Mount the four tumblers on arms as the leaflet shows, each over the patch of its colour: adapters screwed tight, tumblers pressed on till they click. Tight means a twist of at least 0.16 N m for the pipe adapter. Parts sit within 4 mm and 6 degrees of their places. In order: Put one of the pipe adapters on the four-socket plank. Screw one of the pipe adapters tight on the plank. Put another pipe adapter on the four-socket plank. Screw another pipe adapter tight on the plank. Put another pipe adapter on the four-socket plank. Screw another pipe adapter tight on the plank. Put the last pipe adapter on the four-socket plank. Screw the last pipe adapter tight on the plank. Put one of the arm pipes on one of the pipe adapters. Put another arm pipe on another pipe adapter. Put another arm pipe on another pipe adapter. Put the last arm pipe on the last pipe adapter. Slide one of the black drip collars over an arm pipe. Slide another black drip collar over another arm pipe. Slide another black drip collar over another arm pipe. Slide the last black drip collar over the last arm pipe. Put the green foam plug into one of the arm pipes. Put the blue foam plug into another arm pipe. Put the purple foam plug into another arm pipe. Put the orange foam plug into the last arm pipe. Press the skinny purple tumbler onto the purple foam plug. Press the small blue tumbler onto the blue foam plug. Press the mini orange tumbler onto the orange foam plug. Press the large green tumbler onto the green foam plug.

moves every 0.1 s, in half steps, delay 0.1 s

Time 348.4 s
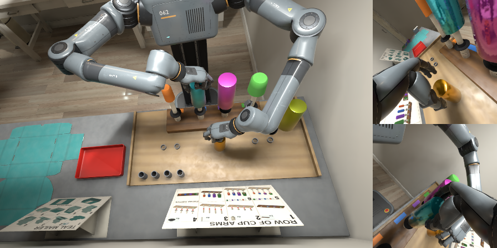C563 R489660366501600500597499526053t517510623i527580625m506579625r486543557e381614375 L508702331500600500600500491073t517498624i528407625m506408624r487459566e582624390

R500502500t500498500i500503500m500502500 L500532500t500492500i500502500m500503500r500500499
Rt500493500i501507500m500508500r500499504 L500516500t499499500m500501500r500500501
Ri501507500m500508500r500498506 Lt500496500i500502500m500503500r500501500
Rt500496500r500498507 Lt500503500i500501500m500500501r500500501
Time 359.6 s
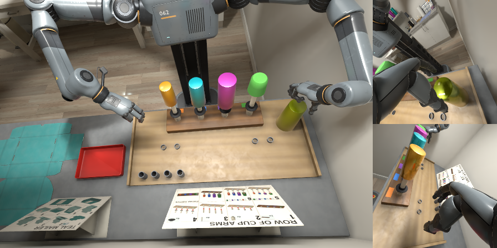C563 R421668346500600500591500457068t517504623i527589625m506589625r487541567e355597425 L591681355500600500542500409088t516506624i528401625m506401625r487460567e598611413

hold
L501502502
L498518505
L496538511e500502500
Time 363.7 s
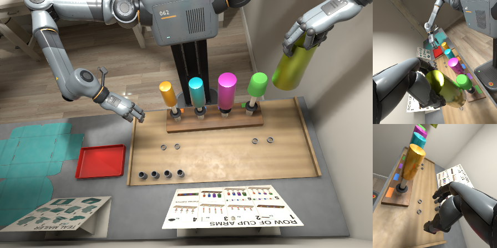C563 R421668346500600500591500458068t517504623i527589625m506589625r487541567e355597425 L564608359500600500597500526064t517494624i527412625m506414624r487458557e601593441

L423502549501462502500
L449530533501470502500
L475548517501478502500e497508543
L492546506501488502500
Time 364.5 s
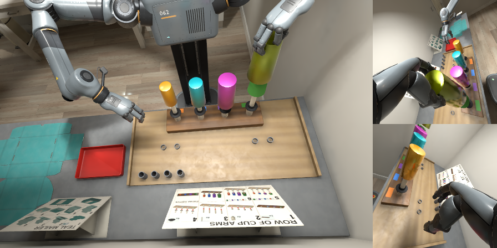C563 R421668346500600500591500458068t517504623i527589625m506589625r487541567e355597425 L547615369500600500582500558064t517493624i527412625m506414624r487458557e600593458

hold
L503502503
L507504506
L507508506
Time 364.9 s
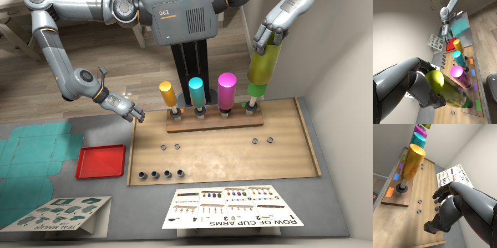C563 R421668346500600500591500458068t517504623i527589625m506589625r487541567e355597425 L548615369500600500582500558064t517493624i527412625m506414624r487458557e600593458

L504512505
L503518501
L502524499
L500532500
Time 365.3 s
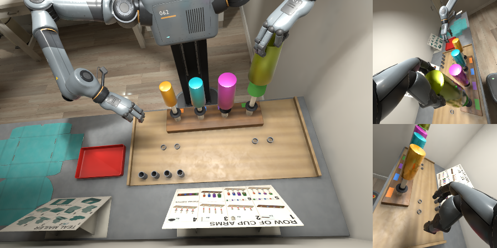C563 R421668346500600500591500458068t517504623i527589625m506589625r487541567e355597425 L549618370500600500582500558064t517493624i527412625m506414624r487458557e599594460

L500540500
L500552500
L501564502
L501570502
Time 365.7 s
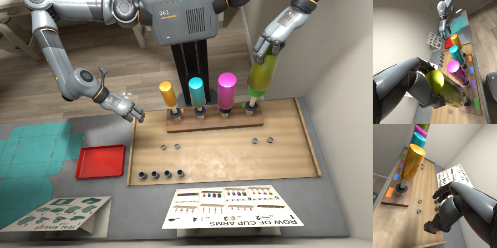C563 R421668346500600500591500458068t517504623i527589625m506589625r487541567e355597425 L549627370500600500582500558064t517493624i527412625m506414624r487458557e599594463

L500574500
L500576500
L500574500
L500564500
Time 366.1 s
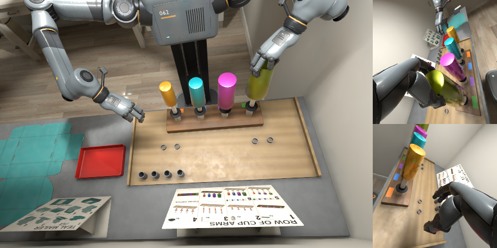C563 R421668346500600500591500458068t517504623i527589625m506589625r487541567e355597425 L549643370500600500582500558064t517493624i527412625m506414624r487458557e598593464

L500556500
L498544501e504510489
L498534501e504508494
L500522500
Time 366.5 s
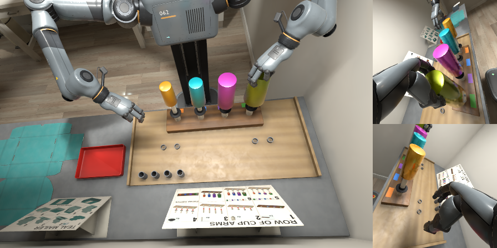C563 R421668346500600500591500458068t517504623i527589625m506589625r487541567e355597425 L549656370500600500582500558064t517493624i527412625m506414624r487458557e599594463

L501514502
hold
hold
hold
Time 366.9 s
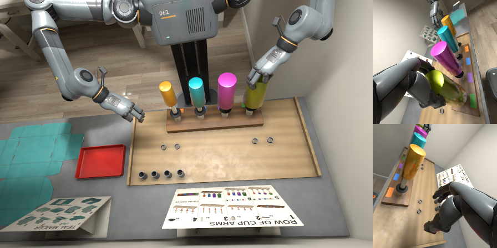C563 R421668346500600500591500458068t517504623i527589625m506589625r487541567e355597425 L548659370500600499582501558064t517493624i527412625m506414624r487458557e599594462

Lt503475497i499513499m500512498r500499500
L502502499t501492500i500504500m500504500r500499500
Lt500501500i500499500m500499500r500501500
Li500499500r500501500
L501502502t500501500i500498500m500498500
L501498502t500501500i500498500m500498500
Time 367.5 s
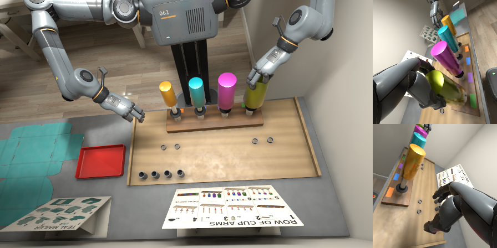C563 R421668346500600500591500458068t517504623i527589625m506589625r487541567e355597425 L549659370500600500582501558068t517496624i528410625m506412624r487458557e599594462

L501484502t500505500i501494500m500494500r500500502
L500466500t500507500i501493500m500493500r500501505
L499442498t500505500i500496500r500501505
L499424494i500500501r500501506
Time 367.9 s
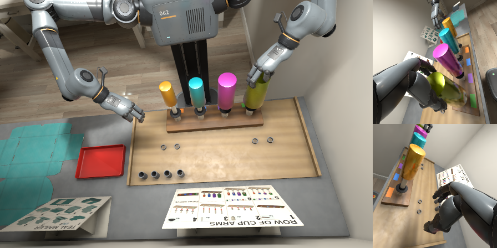C563 R421668346500600500591500458068t517504623i527589625m506589625r487541567e355597425 L549654370500600500582500558081t517502624i528403625m506405625r487459560e599594463

L501412478i500501500r500501505
L504406463
L506410458t500499500r500500502
L505420461500502500500
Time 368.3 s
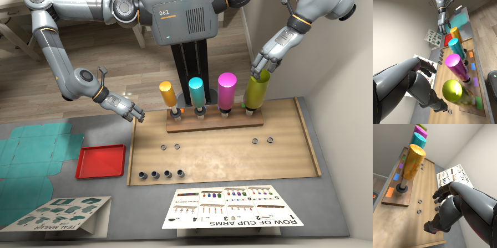C563 R421668346500600500591500457068t517504623i527589625m506589625r487541567e355597425 L549635365500600500582500558082t517503623i528404625m506404624r487460566e599594460

L503432468
L502442475
L501458482
L501470487500500500500
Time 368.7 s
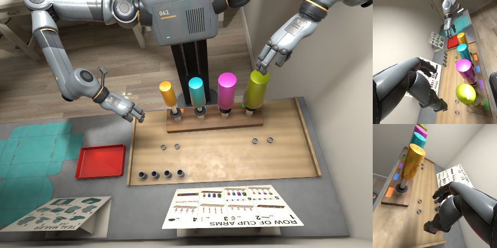C563 R421668346500600500591500457068t517504623i527589625m506589625r487541567e355597425 L550621358500600500582500557081t517502624i528404625m506404624r487460566e601593450

L501486493
hold
hold
hold
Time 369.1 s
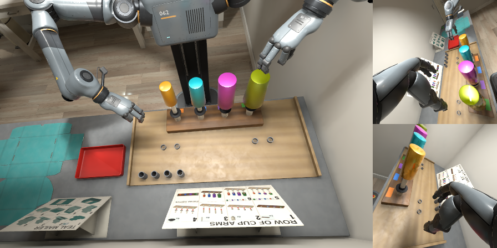C563 R421668346500600500591500457068t517504623i527589625m506589625r487541567e355597425 L550619357500600500582500557081t517502624i528404625m506404624r487460566e601593447

hold
hold
L500500500
hold
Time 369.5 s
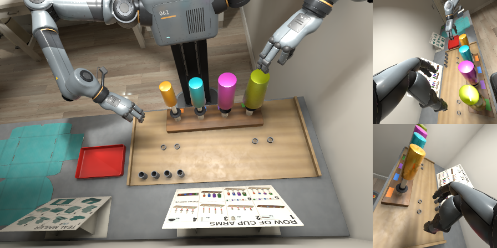C563 R421668346500600500591500458068t517504623i527589625m506589625r487541567e355597425 L550619357500600500582500557081t517502624i528404625m506404624r487460566e601593447

hold
hold
hold
hold
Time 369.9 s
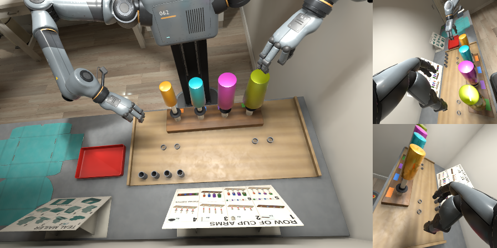C563 R421668346500600500591500458068t517504623i527589625m506589625r487541567e355597425 L550619357500600500582500557081t517502624i528404625m506404624r487460566e601593447

done
